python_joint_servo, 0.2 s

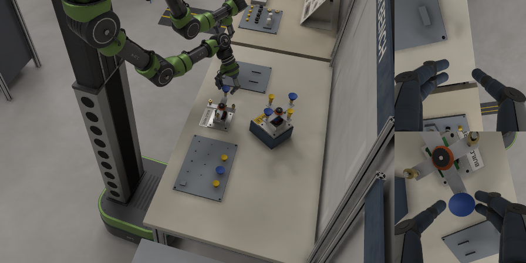R joints -64 29 60 -38 -86 -99, 385 252 148, -4 -5 -100, -96 29 3, 45, tips 0 -31 146, 12 31 146, -12 31 147. L joints 63 16 76 -40 -101 -80, 233 669 121, -1 0 -100, -98 22 1, 36, tips 0 27 145, 12 -26 147, -12 -26 146. Torso joints 841. Base. Camera 709 -1020 1374, -22 61 -76, 94 35 1
right.servo_j([-1.116, 0.511, 1.050, -0.671, -1.506, -1.731])
right.gripper.move(0.045)
right.move_thumb(0.000, -0.031, 0.146)
right.move_index(0.012, 0.031, 0.146)
right.move_middle(-0.012, 0.031, 0.147)
left.servo_j([1.094, 0.280, 1.320, -0.690, -1.758, -1.389])
left.gripper.move(0.036)
left.move_thumb(0.000, 0.027, 0.145)
left.move_index(0.012, -0.026, 0.147)
left.move_middle(-0.012, -0.026, 0.146)
torso.move(0.841)
base.move(0.000, 0.000, 0.000)

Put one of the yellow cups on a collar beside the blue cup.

right.servo_j([-1.094, 0.465, 1.232, -0.670, -1.613, -1.799])
right.gripper.move(0.037)
right.move_thumb(0.000, -0.028, 0.145)
right.move_index(0.012, 0.029, 0.146)
right.move_middle(-0.012, 0.028, 0.146)
left.servo_j([1.094, 0.279, 1.322, -0.691, -1.758, -1.389])
